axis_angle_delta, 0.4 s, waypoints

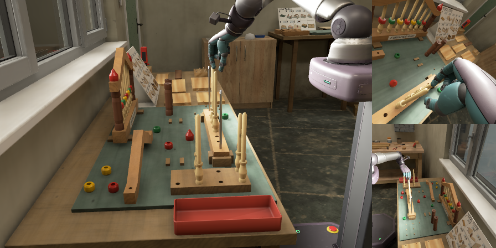R 446 -119 298, 5 -7 -100, 49 -87 8, 13, tips 15 27 124, 15 67 125, 6 43 74, -10 40 66, -22 40 59. Base. Camera 583 987 510, -2 -94 -35, -100 3 -3

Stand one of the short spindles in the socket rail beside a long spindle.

position: -0.8 15.7 1.8; rotation: 0.10 0.06 0.99 7.8; gripper: 1.4; thumb: 0.0 -0.2 0.0; index: 0.0 0.1 0.0; middle: 0.0 0.0 0.0; ring: 0.0 0.0 0.0; little: 0.1 -0.1 0.0
